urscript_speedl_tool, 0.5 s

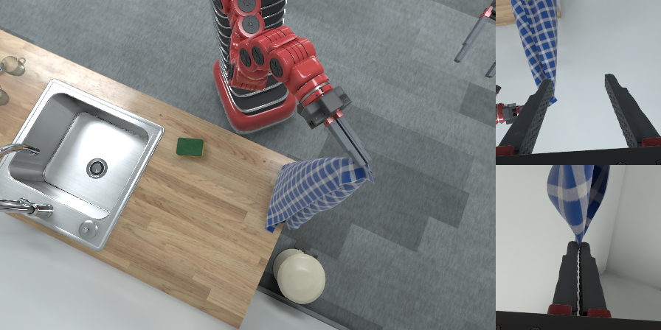R 210 567 115, 54 4 -84, 84 0 54, 2. L 507 640 346, -45 41 -79, 87 1 -49, 64. Camera 1138, 0 98 18, 100 0 0

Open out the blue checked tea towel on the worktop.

speedl(in_tool([-0.052, 0.217, 0.008, 0.08, -0.12, -0.02]), a=5) # right
rq_move(255) # right
speedl(in_tool([-0.001, 0.001, 0.000, 0.00, -0.01, 0.01]), a=5) # left
rq_move(51) # left
